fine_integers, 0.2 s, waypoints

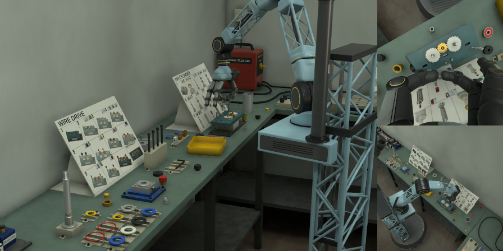R 600 -225 132, -12 10 -99, 30 95 6, 3, tips 0 -15 157, 30 95 176, 0 11 159, -30 96 176. Base. Camera -812 2098 809, 55 -78 -28, -82 -57 -1
60045,-22527,13182,-4424,-29687,-1184,329,0,-1524,15681,3034,9525,17577,0,1135,15917,-3034,9598,17616,0,0,0

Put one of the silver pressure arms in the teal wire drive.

60051,-22366,12520,-4412,-29716,-1147,0,0,-424,14977,3034,9497,17589,0,-893,14600,-3034,9590,17622,1,-3,9
